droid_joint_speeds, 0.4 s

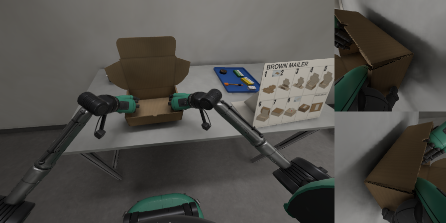R joints 28 39 -29 116 43 -58 -65, 552 -132 855, 73 -16 -67, 8 99 -15, 6, tips 19 42 123, 22 64 126, 4 63 126, -13 62 122, -27 86 109. L joints 31 33 -30 116 31 -70 -66, 556 134 866, 73 30 -61, -10 94 33, 8, tips 30 -55 112, 24 -81 129, 5 -75 123, -14 -69 120, -28 -103 103. Torso joints 224. Base. Head -8 40. Camera 149 -12 1271, 65 -10 -75, -13 -99 2

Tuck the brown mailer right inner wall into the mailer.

[0.00, 0.00, 0.00, 0.00, 0.00, 0.00, 0.00, 1.00, 0.000, 0.000, 0.000, 0.000, 0.000, 0.000, 0.000, 0.000, 0.000, 0.000, 0.000, 0.000, 0.000, 0.000, 0.000, 0.00, 0.00, 0.00, 0.00, 0.00, 0.00, 0.00, 1.00, 0.000, 0.000, 0.000, 0.000, 0.000, 0.000, 0.000, 0.000, 0.000, 0.000, 0.000, 0.000, 0.000, 0.000, 0.000, 0.000, 0.142, 0.047, -0.025, 0.00, 0.00]
